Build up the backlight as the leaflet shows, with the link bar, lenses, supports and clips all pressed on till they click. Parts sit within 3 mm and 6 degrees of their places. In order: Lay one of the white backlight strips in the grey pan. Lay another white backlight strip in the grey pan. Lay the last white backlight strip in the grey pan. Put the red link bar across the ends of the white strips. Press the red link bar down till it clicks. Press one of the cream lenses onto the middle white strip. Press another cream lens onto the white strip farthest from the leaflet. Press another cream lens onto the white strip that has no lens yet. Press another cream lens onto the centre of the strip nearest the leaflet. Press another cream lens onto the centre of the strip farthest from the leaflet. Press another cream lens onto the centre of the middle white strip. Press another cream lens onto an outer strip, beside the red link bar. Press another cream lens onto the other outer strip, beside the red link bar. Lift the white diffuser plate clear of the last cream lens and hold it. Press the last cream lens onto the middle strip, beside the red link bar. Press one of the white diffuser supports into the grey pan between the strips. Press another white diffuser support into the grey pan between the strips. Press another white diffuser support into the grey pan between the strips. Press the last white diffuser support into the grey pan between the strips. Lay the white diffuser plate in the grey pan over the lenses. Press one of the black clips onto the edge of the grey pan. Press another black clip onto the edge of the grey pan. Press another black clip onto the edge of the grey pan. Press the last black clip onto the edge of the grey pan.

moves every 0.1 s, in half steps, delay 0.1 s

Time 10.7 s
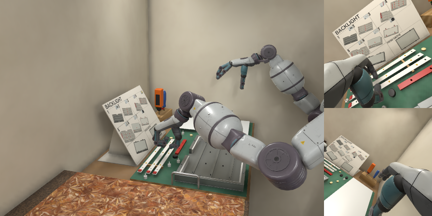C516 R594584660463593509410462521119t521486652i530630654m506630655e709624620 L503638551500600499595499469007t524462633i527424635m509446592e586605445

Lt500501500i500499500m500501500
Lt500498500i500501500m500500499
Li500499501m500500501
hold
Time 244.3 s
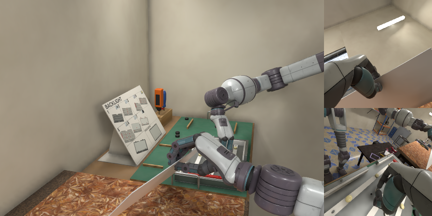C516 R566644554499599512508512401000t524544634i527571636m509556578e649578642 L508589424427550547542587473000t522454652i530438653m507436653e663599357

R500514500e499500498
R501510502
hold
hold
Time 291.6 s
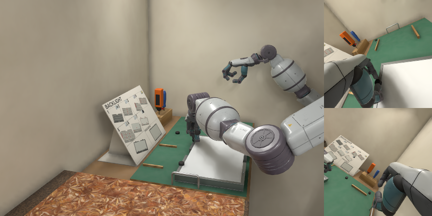C516 R594584660464593509410463521006t524539633i526577636m509554593e716620626 L536641585500600500521500402007t524462633i527424634m509446584e577594452

hold
Lt500504500i499497500
Lt500503500
L501498502t500501500i500497500m500500503
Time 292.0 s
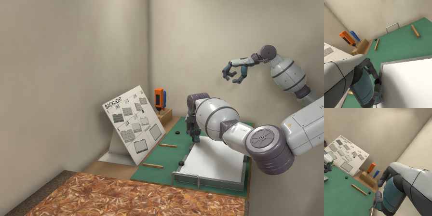C516 R594584660464593508410463522006t524539633i526577636m509554593e716620626 L536641585500600500521500402010t524465633i527422634m509446584e577594452

L495484511m500500505
L488470525t500499501i500498501m500500506
L476468553m500500505
L468478576m500500504
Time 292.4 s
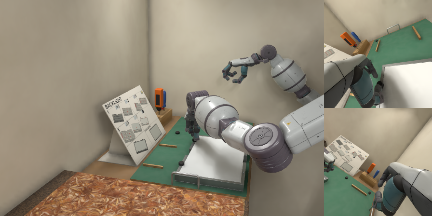C516 R594584660463593509410462521006t524539633i526577636m509554593e716620626 L535638587500600500521500402013t524466633i526419635m508446589e576593455

L463490590
L461496594
L461500594
L460500592
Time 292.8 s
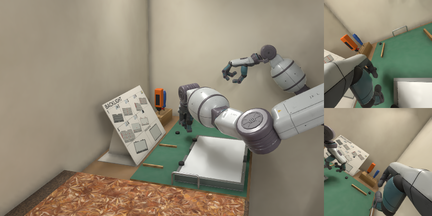C516 R594584660464593509410463522006t524539633i526577636m509554593e716620626 L527635605501600499521499402013t524465633i526418635m508446593e575586476

L461510591501502502500e511442617
L465520589e513426616
L470530565e518440595
L480534538501498504500e523464567
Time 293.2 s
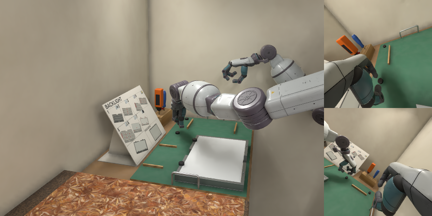C516 R594584660464593509410463522006t524539633i526577636m509554593e716620626 L520637624502600499520499402013t524465633i526418635m508446593e578574502

L490526514e515486531
hold
L496500498
hold
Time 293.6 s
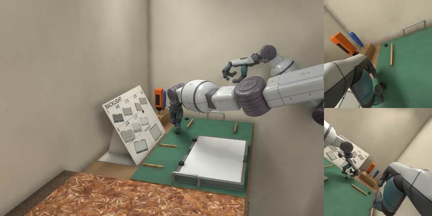C516 R594584660464593509410463521006t524539633i526577636m509554593e716620626 L517642629501600499521499402013t524465633i526418635m508446593e581569511

hold
hold
hold
L502514496
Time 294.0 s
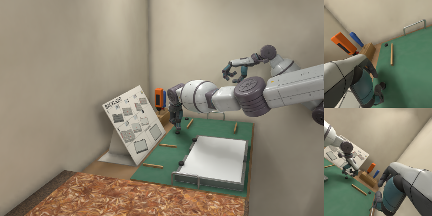C516 R594584660464593508410463522006t524539633i526577636m509554593e716620626 L517642629500600500521500402013t524465633i526418635m508446593e581569511

L505528494e498504494
L505532497e498500497
L502522499e500498503
L503516500e503498505
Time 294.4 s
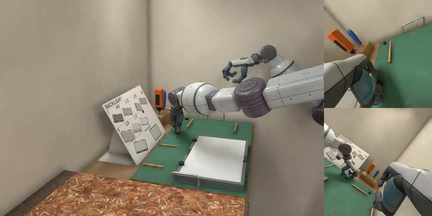C516 R594584660464593509410463522006t524539633i526577636m509554593e716620626 L517646628500600500521500402013t524465633i526418635m508446593e581569510

L502510499e502498503
Le500498500
L500502500
hold
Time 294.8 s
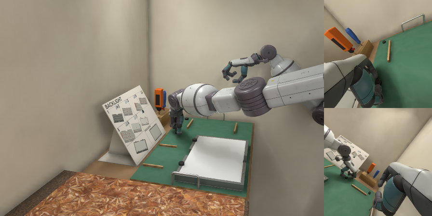C516 R594584660464593509410463522006t524539633i526577636m509554593e716620626 L518648628500600500521500402013t524465633i526418635m508446593e581569511

hold
Lt500498500i500502500
Lt500495500i500505500
Li500505500
Li500505500
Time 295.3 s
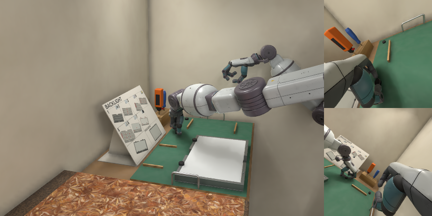C516 R594584660464593508410463522006t524539633i526577636m509554593e716620626 L518649628500600500521500402010t524463633i526420635m508446593e581569511

Lt500502499i500501499
Lt500500498i500502498m500500499
L500500500i501503498m500500496
L500494500t501497499
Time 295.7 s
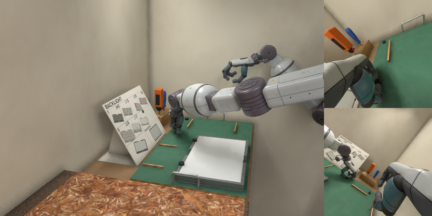C516 R594584660464593509410463522006t524539633i526577636m509554593e716620626 L518649628500600500521500402008t524463633i526423635m509446593e581569511

L499484498m500500496e488486489
L499464498i500502500m500500496e476474480
L503444498t500496499i500503499m500500496e470470467
L522438482500502500500i500504499m500500496e458476437
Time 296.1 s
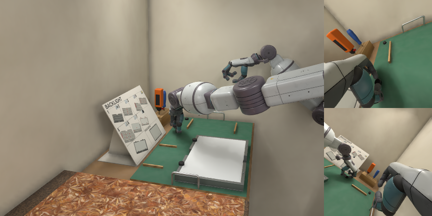C516 R594584660464593508410463522006t524539633i526577636m509554593e716620626 L518645628500600500521500402007t525462633i527424635m509446587e579566509

L543444464m500500496e452492407
L566464444500504497500t501495499i501505499
L582484432500504497500t501494498m500499497
L586494427500504497500i501506498m500499497
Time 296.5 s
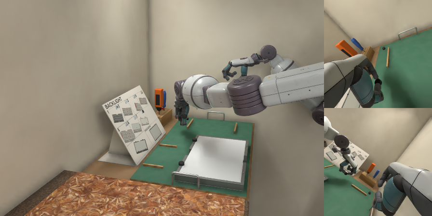C516 R594584660463593508410463521006t524539633i526577636m509554593e716620625 L526634622499600500519500402006t524462633i527425635m509446582e569564491

L589498428500506497500e479506400
L590502429e484506408
L590500429498506497500e489506415
L590504427498506497500e494510419
